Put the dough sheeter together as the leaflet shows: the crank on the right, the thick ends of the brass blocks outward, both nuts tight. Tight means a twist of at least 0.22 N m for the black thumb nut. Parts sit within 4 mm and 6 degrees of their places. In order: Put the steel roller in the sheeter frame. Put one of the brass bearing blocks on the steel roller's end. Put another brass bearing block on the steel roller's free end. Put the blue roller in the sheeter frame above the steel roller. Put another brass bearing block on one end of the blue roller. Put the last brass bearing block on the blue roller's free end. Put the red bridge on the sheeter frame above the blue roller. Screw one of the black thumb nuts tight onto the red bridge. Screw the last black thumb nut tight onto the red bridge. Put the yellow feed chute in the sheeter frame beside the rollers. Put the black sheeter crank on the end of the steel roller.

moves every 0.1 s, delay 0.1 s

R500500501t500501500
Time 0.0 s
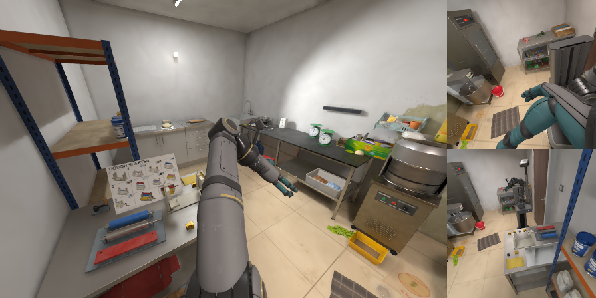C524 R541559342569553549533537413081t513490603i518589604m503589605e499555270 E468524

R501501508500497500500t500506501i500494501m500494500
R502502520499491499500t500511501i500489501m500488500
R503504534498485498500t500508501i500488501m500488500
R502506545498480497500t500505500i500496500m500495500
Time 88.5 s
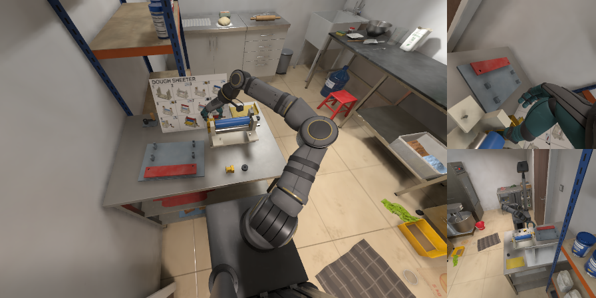C555 R486619380494598520402498481051t513508605i518571606m504571606e563578321 E489555

R517526465506499503500
R520532459504500502500
R522535455
R523536453500500500500
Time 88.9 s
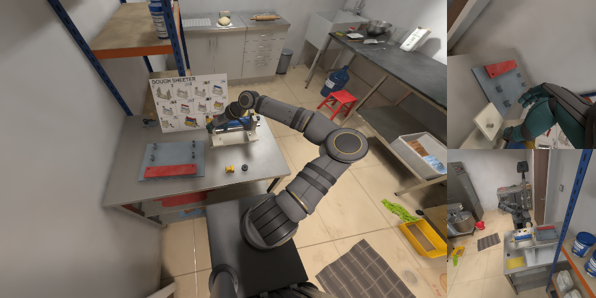C555 R492628367491596527402496480051t513508605i518571606m504571606e576578310 E489555

R523537453498500499500
R523537453496500497500
R522537453494500496500
R521534456493500496500e513505473
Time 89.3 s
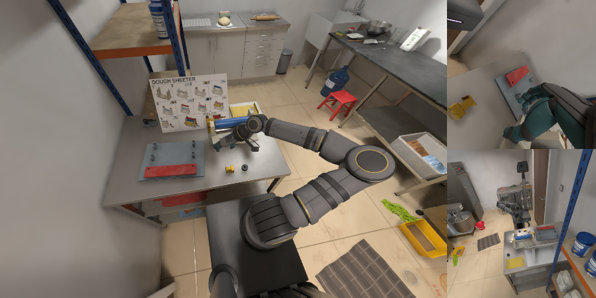C555 R500642351493597525402497481051t513508605i518571606m504571606e585579297 E489555

R518530462493500497500e510505478
R513522473494500498500e507504485
R507512485e503500492
R503504495498500499500e501500498
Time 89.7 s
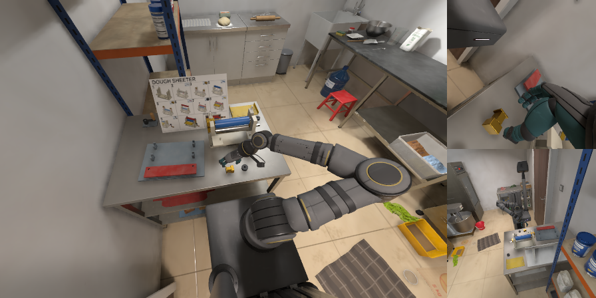C555 R506652338496598518402499481051t513508605i518571606m504571606e589580288 E489555

hold
hold
hold
hold
hold
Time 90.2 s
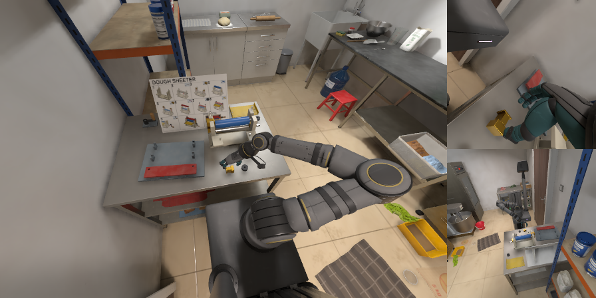C555 R507652337496598517402500481051t513508605i518571606m504571606e589581288 E489555

R499500501
hold
hold
R500500501
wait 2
R500509503t500496500i500504500m500504500
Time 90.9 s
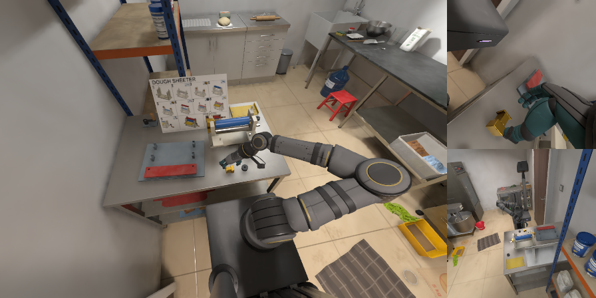C555 R507652337496598517402500481051t513508605i518571606m504571606e589581288 E489555

R499518505
R498527506501501500500
R498529506
R499527505
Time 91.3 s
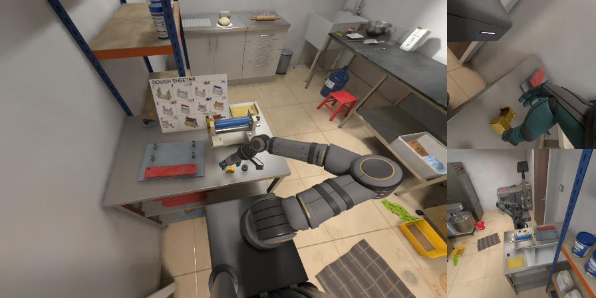C555 R506659339496598517402500482058t513504605i518575606m504575606e588582291 E489555

R499522505
R500513503
hold
R500501500
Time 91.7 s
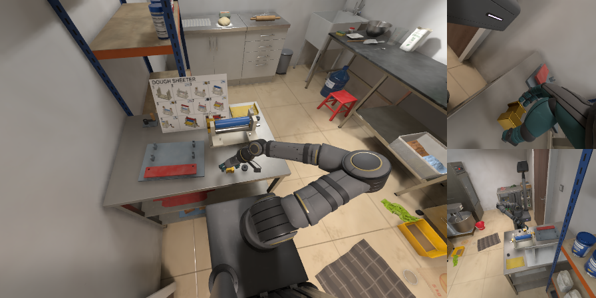C555 R506666340496598518402500482058t513504605i518575606m504575606e588584296 E489555

hold
hold
Rt500503500i500499500m500497500
Rt500505500i500496500m500495500
Rt500505500
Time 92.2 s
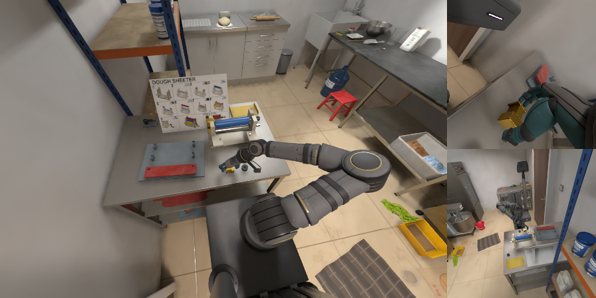C555 R506666340497598518402500482056t513505605i518574606m504573606e587584296 E489555

Rt500505500i500496500m500495500
Rt500504500i500496500m500495500
Rt500504500i500496500m500494500
Rt500504500i500496500m500494500
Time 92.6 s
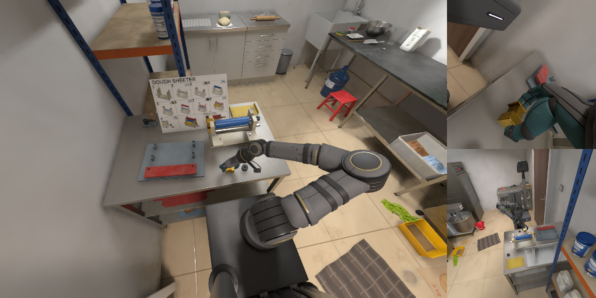C555 R506666340497598518402500482044t513511605i518569606m504567606e587584296 E489555

Rt500504500i500495500m500494500
Rt500504500i500495500m500499500
Rt500499500i500494500m500499499
R500499501t500501500i500498500m500497499
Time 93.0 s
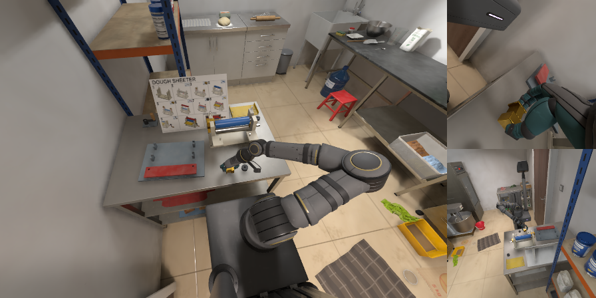C555 R506666340497598518402500482038t513513605i518564606m504564606e588584296 E489555

R500494501t501514498i500491498m500493498
R500489501t502528493i499484496m500489497
R500484500t503536487i499478493m500487496
R500484500
R500488500t503535487i499477492m500486495
